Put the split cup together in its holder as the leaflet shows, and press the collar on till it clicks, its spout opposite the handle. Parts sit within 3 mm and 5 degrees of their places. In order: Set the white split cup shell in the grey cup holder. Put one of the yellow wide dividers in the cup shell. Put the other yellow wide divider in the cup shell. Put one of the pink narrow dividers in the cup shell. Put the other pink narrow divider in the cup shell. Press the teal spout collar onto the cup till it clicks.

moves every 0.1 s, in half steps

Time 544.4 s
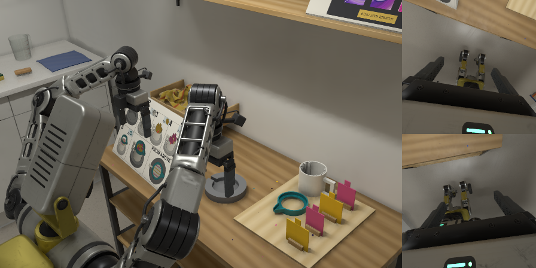C530 R497652457500600500569500428110e480627393 L443656534500600500570500428110e381637545

R500462500e501460499 L500462500e500460500
R500460500e501460499 L500460500e500460500
R500460500e500460500 L500460500e500460500
R500464500e501462499 L500464500e500462503
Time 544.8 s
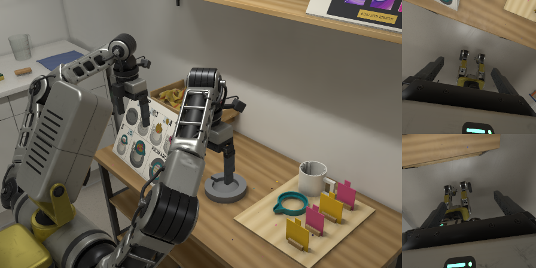C530 R497644457500600500569500428110e480618393 L443649534500600500570500428110e381628545

R500474500e503464494 L500474500e497466506
R500488500e501478496 L500488500e496480504
hold
hold
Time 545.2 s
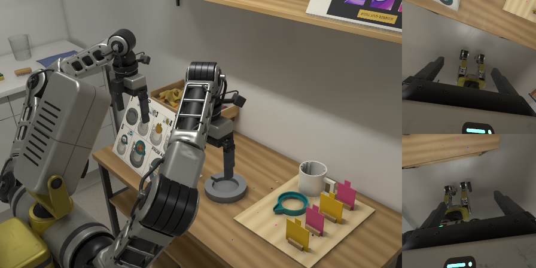C530 R497641457500600500569500428110e480613392 L443645534500600500570500428110e381624546

hold
hold
hold
B501500497
B504500490
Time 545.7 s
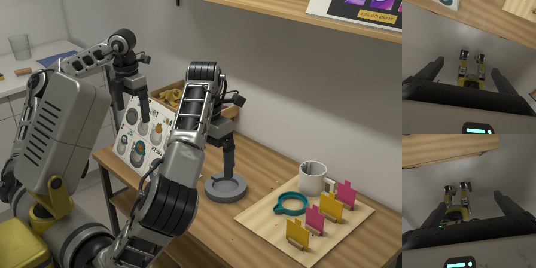C530 R497641456500600500569500427110e480614392 L444645534500600500569500428110e381624546

B508500480
L503500500 B512500469
B516499460
R501500498 L503500500 B519499451
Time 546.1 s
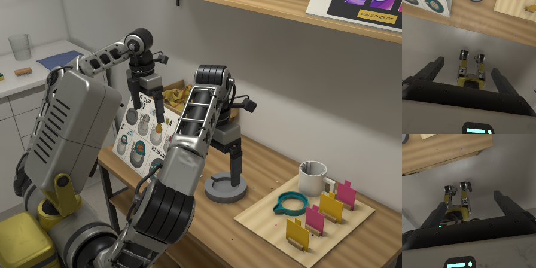C530 R501641451500600500562500422110e479614388 L455645533500600500563500422110e394624550

B522499444
B524499437
B526498431
R501500498 L501500498 B528498426
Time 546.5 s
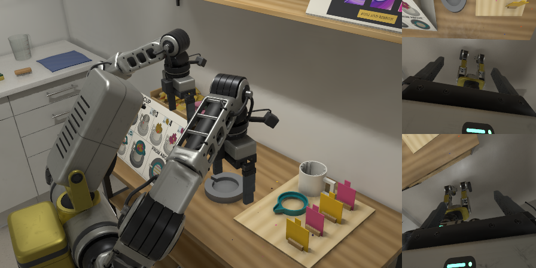C530 R510641435500600500544500410110e475614380 L483645525500600500544500410110e422624555

B530498424
B530498422
B530498421
B530498422
